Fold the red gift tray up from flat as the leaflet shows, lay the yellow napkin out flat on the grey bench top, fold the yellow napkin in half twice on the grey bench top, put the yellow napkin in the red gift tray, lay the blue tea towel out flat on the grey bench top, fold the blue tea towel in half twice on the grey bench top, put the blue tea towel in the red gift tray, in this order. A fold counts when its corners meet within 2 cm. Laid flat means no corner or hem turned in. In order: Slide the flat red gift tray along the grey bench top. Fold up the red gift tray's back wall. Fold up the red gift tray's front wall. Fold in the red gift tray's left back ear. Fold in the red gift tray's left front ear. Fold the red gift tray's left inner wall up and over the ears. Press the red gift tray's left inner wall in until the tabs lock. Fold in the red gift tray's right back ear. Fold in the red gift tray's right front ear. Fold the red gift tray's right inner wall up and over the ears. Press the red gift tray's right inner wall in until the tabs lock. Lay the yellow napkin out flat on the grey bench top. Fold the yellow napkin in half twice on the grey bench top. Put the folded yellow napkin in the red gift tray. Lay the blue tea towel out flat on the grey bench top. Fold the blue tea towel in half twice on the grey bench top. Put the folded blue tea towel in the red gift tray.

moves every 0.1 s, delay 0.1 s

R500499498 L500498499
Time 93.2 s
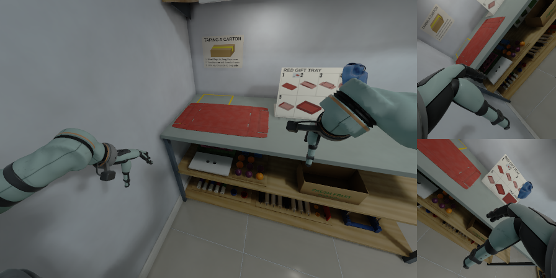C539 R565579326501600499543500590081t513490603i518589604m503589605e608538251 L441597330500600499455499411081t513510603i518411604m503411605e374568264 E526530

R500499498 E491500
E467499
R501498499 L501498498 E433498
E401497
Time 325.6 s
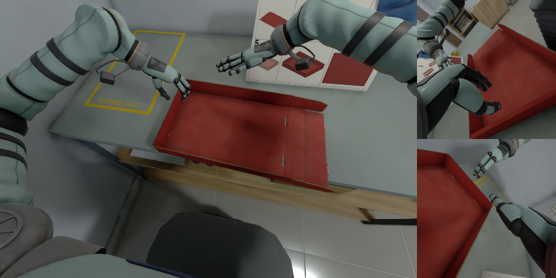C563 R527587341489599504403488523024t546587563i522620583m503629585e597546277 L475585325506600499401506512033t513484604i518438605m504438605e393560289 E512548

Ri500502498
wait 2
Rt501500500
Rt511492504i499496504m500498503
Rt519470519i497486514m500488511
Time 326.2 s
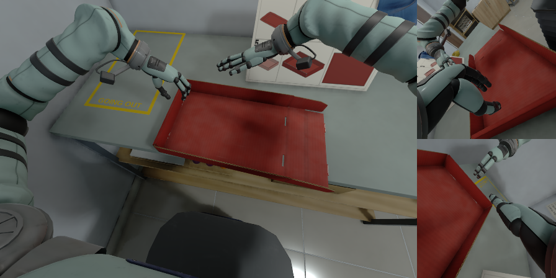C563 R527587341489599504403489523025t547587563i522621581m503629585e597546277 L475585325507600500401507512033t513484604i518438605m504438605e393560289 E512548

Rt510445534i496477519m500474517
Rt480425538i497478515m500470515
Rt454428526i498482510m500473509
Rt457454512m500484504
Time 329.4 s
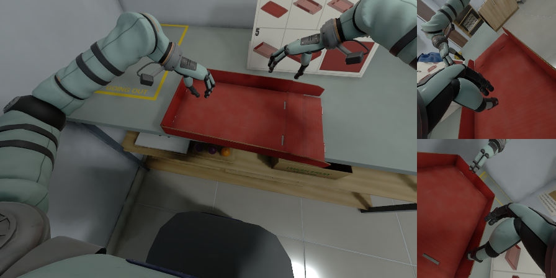C563 R558587346488599505406487532064t513500604i518577606m504578605e607548270 L495589330511599500401511504012t513474604i518450606m504449605e406566297 E512548

R537499506500503500500t500505500i500496500m500495500 L522508502501497498500t500496500i500506500m500505500
R537498506500503500500t500505500i500495500m500495500 L521509501501497498500t500496500i500506500m500505500
R538498506501503500500t500505500m500495500e495508503 L520512499500498498500t500496500m500505500
R537500505501503500500t500505500i500495500m500495500 L519514498500498498500t500495500
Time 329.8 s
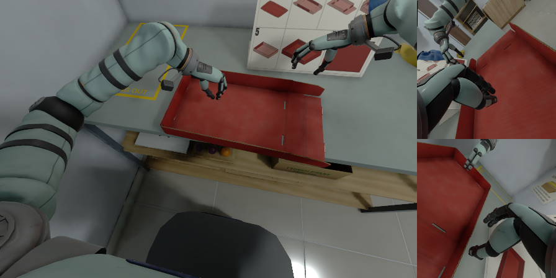C563 R577587350488599507408486537051t513507604i518570605m504571605e608549269 L506595331514599500401514500000t513469604i518457606m504456606e415571300 E512548

R530508504500503500500t500505500i500495500m500495500e490510507 L519515498t500495500
R522516503t500505500i500495500m500495500 L518517497501498499500t500495500
R511527502500501499500t500504500i500495500m500495500 L517517497501498499500t501495498i499504498m500502499
R502533501t500504500i500495500m500495500 L516516498501498498500t501490496i499508497m500504498
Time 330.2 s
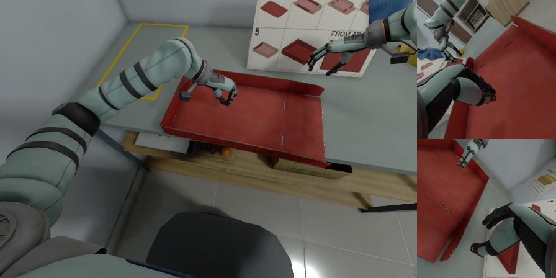C563 R587595352487599507409486539040t513513604i518565605m504565605e605553271 L515603330515599501401515497000t513465605i518457606m504458605e420577300 E512548

R499529500t500504500i500495500m500495500 L513514498t502484493i499512495m500506497
R499520499t500504500i500495500m500495500 L509510497500499499500t503480491i498514493m500506496
R499509499t500504500i500495500m500495500 Li497513494
Rt500504500i500495500m500495500 Lt502489495i496507497m500504498
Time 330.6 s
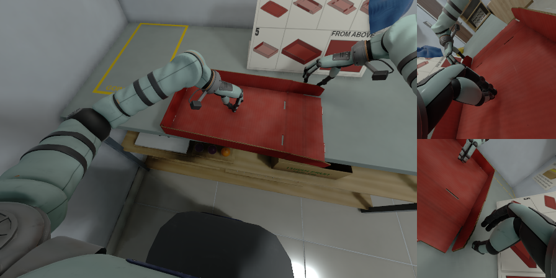C563 R588605352488599507409486539029t513517604i518559605m504559605e602558272 L519608329517599501401517496000t512460603i519462604m503460604e424580299 E512548

Rt500504500i500494500m500495500 L499498499
Rt500504500i500494500m500495500 Lm501504498
Rt500504500i500494500m500495500 Lt504486494i499511495m501506497
Rt500505500i500494500m500495500 Lt505485493i499511495
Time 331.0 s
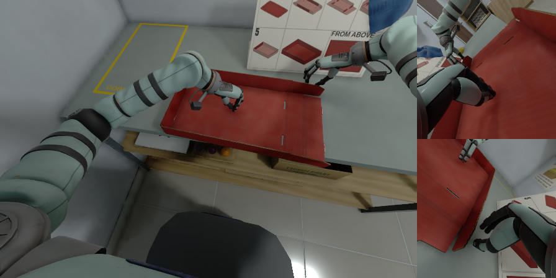C563 R588605353488599507409487539020t513521605i518553606m504554605e602558273 L519608329517599501401517496000t510461603i517461604m503459605e424580299 E512548

R498498497t500505500i500494500m500495500 Lt505485493
R497497496t500505500i500494500m500494500 L499498500t505487494i500508496m502505497
Rt500505500i500494500m500494500
Rt500505500i500495500m500494500 Lt504491497i499505498m501504498
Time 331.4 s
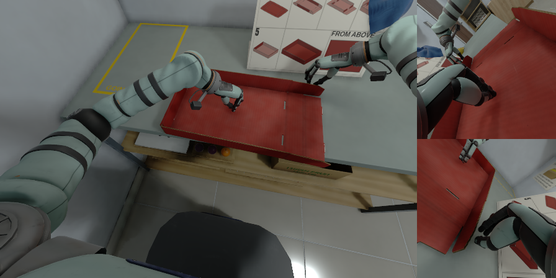C563 R587604352488599507409487539007t513527605i518545606m504547606e603558272 L519607330517599501401517496000t511460602i519464603m504459605e424580299 E512548

Rt500505500m500495499 L499499499t503488495i497505497m500505497
Rt500505500
Rt500505500 Lt503492497i499505498m500504498
Rt500505500 Lt506486493i501509495m501508496
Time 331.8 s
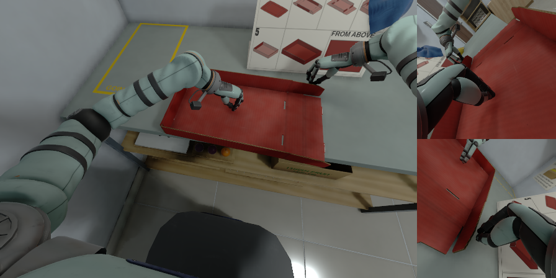C563 R587605352488599507409487539000t513532605i518542606m504542605e603558272 L519608330517599501401517496000t509460602i515462604m503457606e424580299 E512548

Rt500503499i500497499 L500499499m501508496
Rt501510496i499493497m500497499 L500501500
Rt502517493i499488495m500494498 L500502500i499508496
Rt502520491i498486494m500493497 L500502499
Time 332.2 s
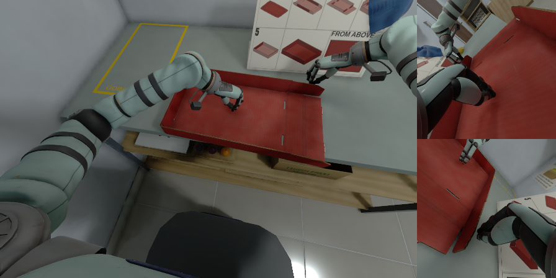C563 R587605352488599507409487539000t513535604i518542605m504541605e603558272 L519608330517599501401517496000t510459602i517463603m503458605e424581299 E512548

L499502499
Rt502511496i496493497m500497499 L499503499t504487494
L499503499t503492496i498504498m501506497
Rt503509497i498495498m501498499 L500502499
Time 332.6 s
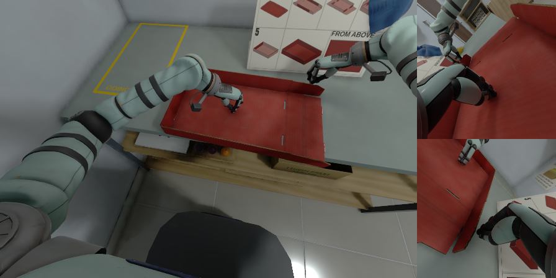C563 R587605352488599507409487539000t510537603i517540605m503540605e603558272 L519610330517599501402517496000t511459602i519464603m503458605e424582298 E512548

Rt504511496i500493497m501497498 L499503499t503491496
Rt504510496i500493497 L499505498t504487494i498507496m501507497
Rt503511496 L499506498i499508496
Rt503513495i498491496 L499508498
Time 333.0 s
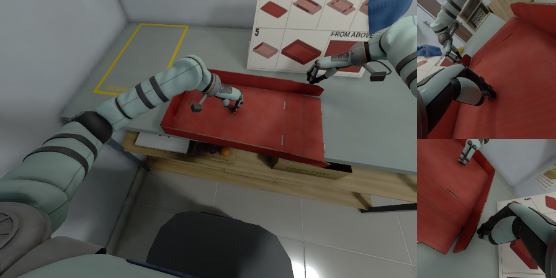C563 R587605352488599507409486539000t511538603i518541605m504540605e602558272 L519610330517598502402517496000t511459602i518464603m504458605e424582298 E512548

Rt503515493i498489495m500495497 L499509498i498507497
Rt504515493 L499499499
R499499499t504513494i499489495 Li500508496
Rt502505499i498497499m501498499 L500500499500500500500
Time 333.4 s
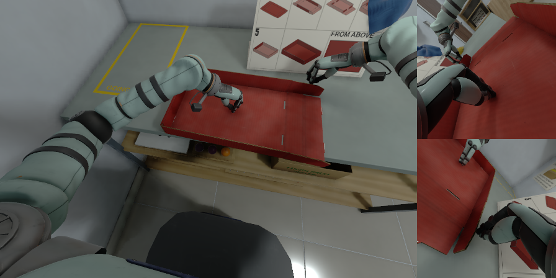C563 R587605352488599507409487539000t512540602i520538604m503540605e602558272 L519610330517599501402517496000t510459602i517464603m504458605e424581298 E512548

Rt502505498i497497499m501498499 L499500498
Rt502505498i497497499
Rt502502499i498497499m501499499
Rt503505498i499495498m501497498
Rt503510496i499492497m501496498
Rt504513494i499490495m500494497
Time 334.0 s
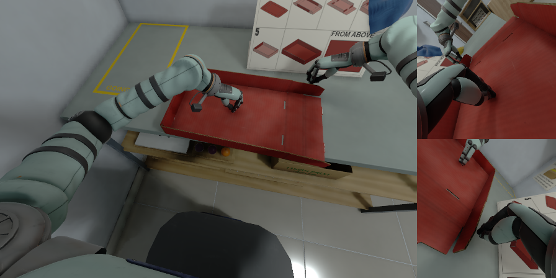C563 R587605352488599507409487539000t511539603i518540605m504542605e603558272 L519610330517599502402517496000t510459602i516464603m504458605e424582298 E512548

Rt503509497i498494497m500496498
Rt504512495i499492496m500494497
hold
Rt506514494i501491496m501493496
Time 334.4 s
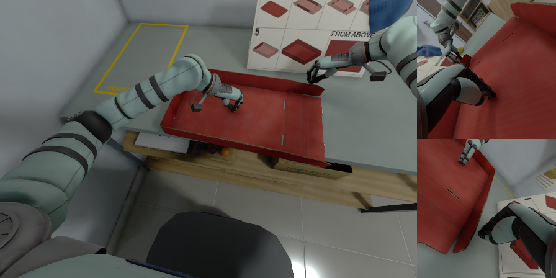C563 R587605352488599507409487539000t509540603i516538604m503542606e603558272 L519610330517599502402517496000t510459602i516464603m504458605e424582298 E512548

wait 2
Rt506513494i502492496
R498498496i502491496 L499501498
R497498491 L499504498
R497499485t505514493i499491495m501492496 L499505498
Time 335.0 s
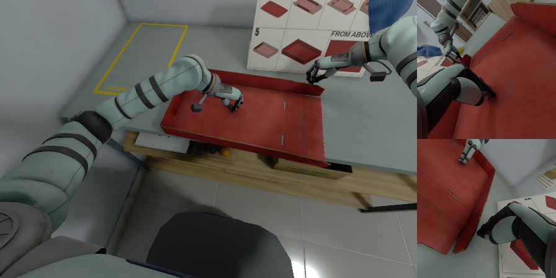C563 R587605351488599507409487539000t510541602i516538604m503543606e605559270 L519610330517598502402517496000t510459602i516464603m504458605e424582298 E512548

R497499481i501490495 L498505498499500501500
R494499478
R490498476
R487498476
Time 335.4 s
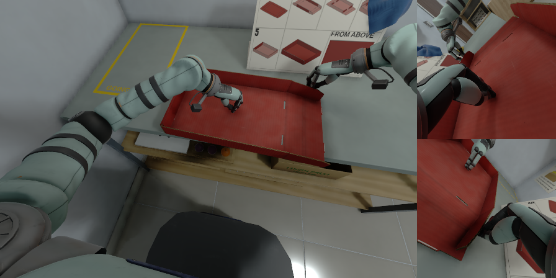C563 R585605345489599507409487540000t510541602i517537603m503543606e612560263 L519610330517599502402517496000t510459602i516464603m504457605e424582298 E512548

R483498479
R479499482
R476499485
R474498490
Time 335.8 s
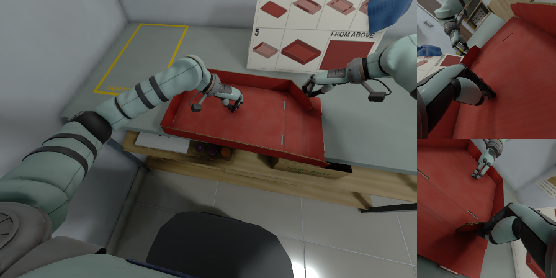C563 R578605336489599507409487540000t510541602i517537603m503543606e619561255 L519610330517599502402517496000t510459602i516464603m504457605e424582298 E512548

R472497495e497498505
R471497499
R471498504
R473499508
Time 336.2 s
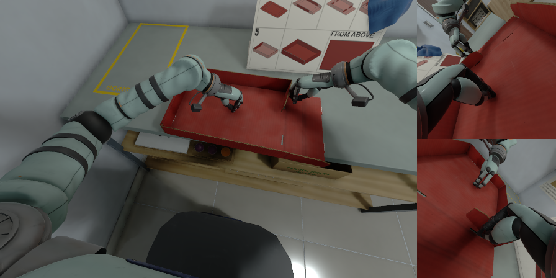C563 R566604333489599507409487539000t510541602i517537603m503542606e619560256 L519610330517599502402517496000t510459602i516464603m504457605e424582298 E512548

R475498513
R479499516
R483498518
R487498517
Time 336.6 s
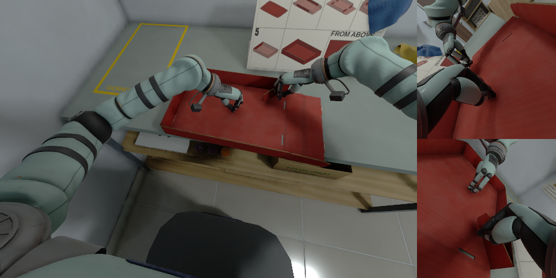C563 R555605340488599506409487539000t510541602i517537603m503542606e610562265 L519610330517599502402517496000t510459602i516464603m504457605e424582298 E512548

R491498514
R494499511
R497499508
R498499504
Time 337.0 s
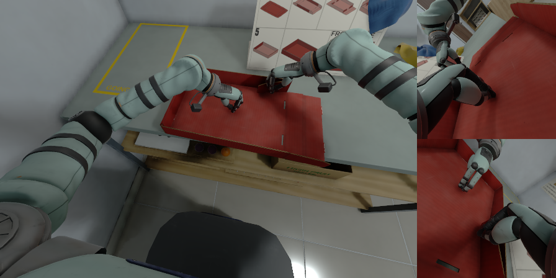C563 R552605346488599506409487539000t510541602i517537603m503542606e605562269 L519610330517599502402517496000t510459602i516464603m504457605e424582298 E512548

R499498501
hold
hold
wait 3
R500499501
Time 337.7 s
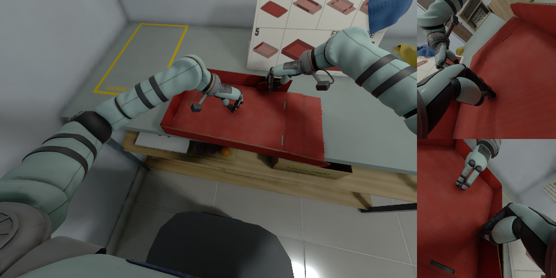C563 R551605347488599507409486539000t510541602i517537603m503542606e605562270 L519610330517599502402517496000t510459602i516464603m504457605e424582298 E512548

hold
R500499500
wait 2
R503499492
R507499485
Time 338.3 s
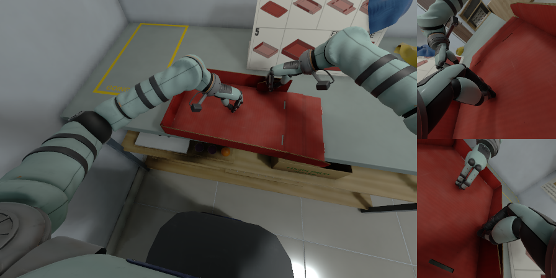C563 R552605347488599507409486539000t510541602i517537603m503542606e606562269 L519610330517599502402517496000t510459602i516464603m504457605e424582298 E512548

R514498478
R521496475
R525492478
R527487482e518490483
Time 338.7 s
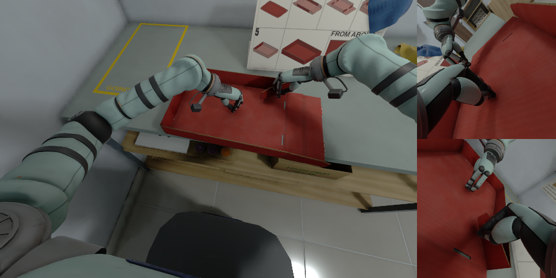C563 R558604338488599508409486540000t510541602i517537603m503542606e613562262 L519610330517599502402517496000t510459602i516464603m504457605e424582298 E512548

R525482483
R520480482499501500500
R513481476499503500500
R506482470499504500500
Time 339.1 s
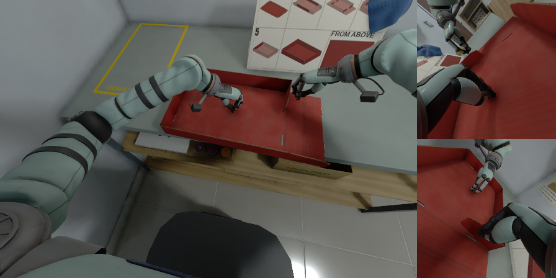C563 R569596329489599507410487541000t510541602i517537603m503542606e624555250 L519610330517599502402517496000t510459602i516464603m504457605e424582298 E512548

R503484467500503500500
R501486465500503500500
R499491464499503501500
R497496464499503501500
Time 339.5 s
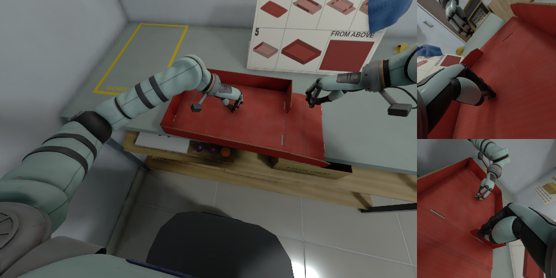C563 R571590315489599509412486546000t510541602i517537603m503542606e631548237 L519610330517599502402517496000t510459602i516464603m504457605e424582298 E512548

R496498463499503500500
R495499462499502500500
R496499463499502501500e505479472
R497499463499502501500
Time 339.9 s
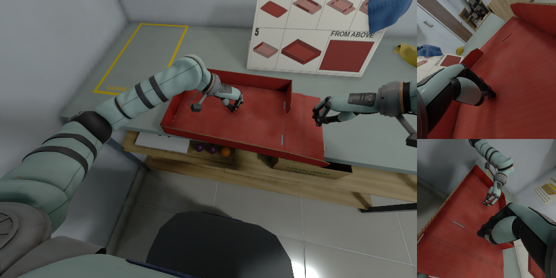C563 R569590298489599509414486550000t510541602i517537603m503542606e634540223 L519610331517599502402517496000t510459602i516464603m504457605e424582298 E512548

R496500462499502500500
R495502463499503500500
R496505467
R497510473500501500500
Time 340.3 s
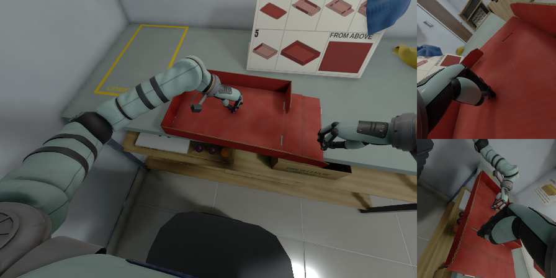C563 R568592283490599509417486554000t510541602i517537603m503542606e633529211 L519611331517599502402517496000t510459602i516464603m504457605e424582299 E512548

R498520483500501500500
R499529493
R499527498499500500500
R498519499
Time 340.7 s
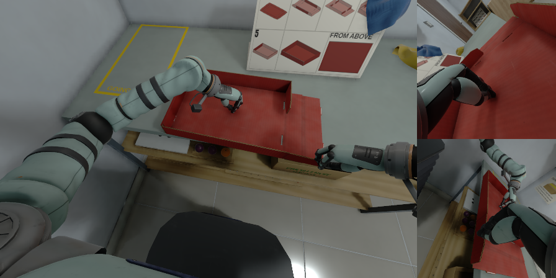C563 R567600277489599509417486555000t510541602i517537603m503542606e634531210 L519611331517599502402517496000t510459602i516464603m504457605e424582299 E512548

R498509499
R499502499
hold
hold
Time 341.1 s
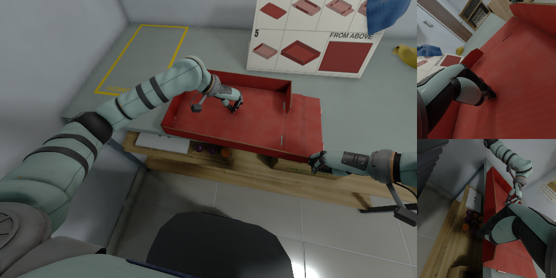C563 R567606276490599509417486555000t510541602i517537603m503542606e634535211 L519611331517599502402517496000t510459602i516464603m504457605e424582299 E512548

R500498505
R501498510
R503497514
R505497519500499500500
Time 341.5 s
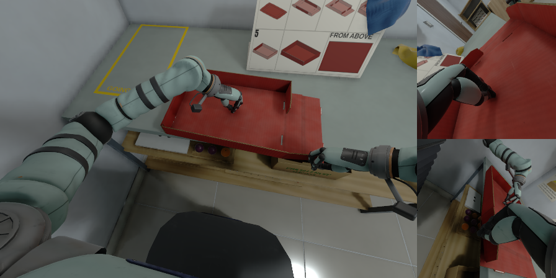C563 R568606280490599509417487554000t510541602i517537603m503542606e635537213 L519611331517599502402517496000t510459602i516464603m504457605e424582299 E512548

R505497523
R503497526500499500500
R498496527500498500500
R493496527
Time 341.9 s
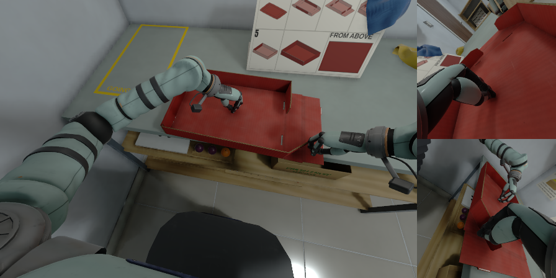C563 R570605290489599508416486553000t510541602i517537603m503542606e635542218 L519611331517599502402517496000t510459602i516464603m504457605e424582299 E512548

R488496526501499499500
R483497524501499500500
R480497520501499500500
R477498516500499500500
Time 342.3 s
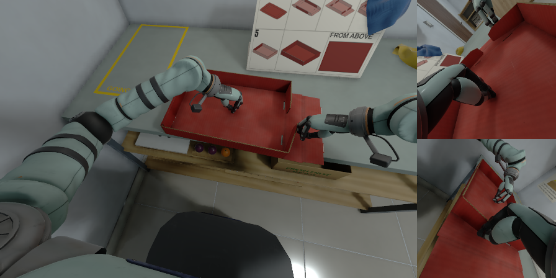C563 R564604301489599508415486551000t510541602i517537603m503542606e633550229 L519611331517599502402517496000t510459602i516464603m504457605e424582299 E512548

R473498511500499500500
R471499507501499500500e491507524
R471499502501498500500
R472500497
